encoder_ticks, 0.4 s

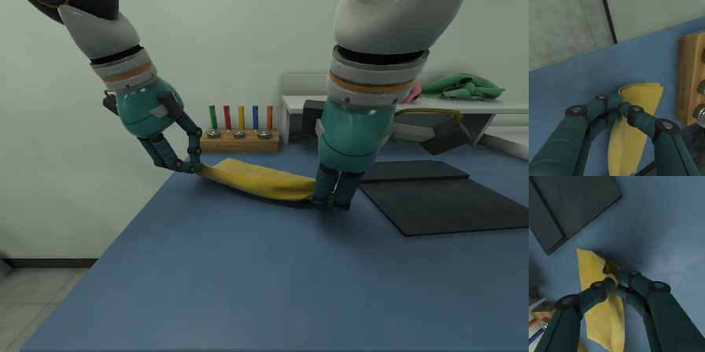R joints 90 47 -85 124 -116 86 119, 404 -92 903, 33 -9 -94, -88 33 -34, 0, tips 0 -11 145, 12 5 146, -12 2 146. L joints 114 56 -119 111 -100 38 62, 492 137 904, 31 -15 -94, 88 -33 35, 0, tips 0 11 144, 12 -1 145, -12 -1 146. Torso joints 480. Base. Head 0 31. Camera 198 0 1057, 85 0 -52, 0 -100 0
3073,2582,1085,3458,726,3024,3405,0,0,-11,145,12,5,146,-12,2,146,3343,2687,691,3313,908,2484,2756,0,0,11,144,12,-1,145,-12,-1,146,480,0,0,2048,2048,2406

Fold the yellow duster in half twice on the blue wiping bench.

3057,2539,1045,3499,667,3047,3491,0,0,4,138,12,-7,141,-12,-10,140,3319,2711,668,3385,771,2472,2872,0,0,-1,139,12,7,141,-12,10,141,480,0,0,2048,2048,2404
